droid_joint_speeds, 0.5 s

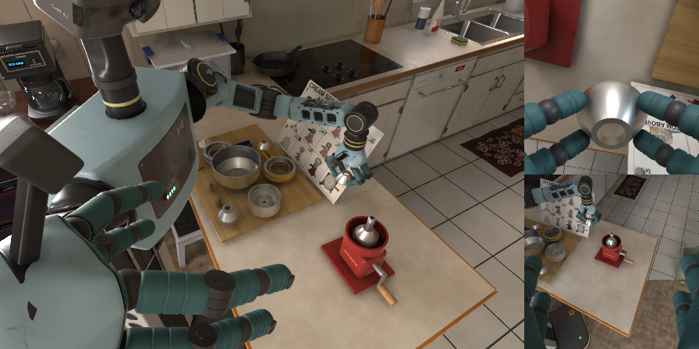R joints 25 86 40 107 -40 97 -107, 309 -297 660, 40 75 -53, 89 -45 4, 112, tips 19 -66 131, 19 66 131, -19 66 131, -19 -66 131. L joints 37 46 -33 96 57 -105 -10, 485 305 193, -1 0 -100, -80 61 1, 35, tips 19 26 111, 19 -26 112, -19 -25 112, -19 26 112. Torso joints 900. Base. Camera 385 -415 864, -15 71 -69, 98 21 0

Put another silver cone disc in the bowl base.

[0.00, 0.00, 0.00, 0.00, 0.00, 0.00, 0.00, 0.00, 0.000, 0.000, 0.000, 0.000, 0.000, 0.000, 0.000, 0.000, 0.000, 0.000, 0.000, 0.000, 0.43, -0.32, -0.36, -0.25, 0.01, -0.04, -0.47, 0.82, 0.000, 0.000, 0.000, 0.000, 0.000, 0.000, 0.000, 0.000, 0.000, 0.000, 0.000, 0.000, -0.001, 0.000, 0.000, 0.000]
